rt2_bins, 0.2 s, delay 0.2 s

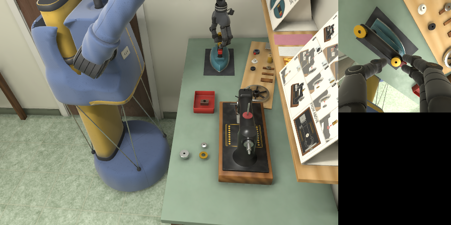R 600 183 941, -1 0 -100, 69 -73 0, 38, tips 0 -31 177, 15 29 178, -15 30 178. Base. Camera 703 -1212 1801, -21 68 -70, 97 21 -9

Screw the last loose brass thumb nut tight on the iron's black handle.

0 127 128 126 128 128 180 192 128 128 128 128 128 128 128 128 128 128 128 128
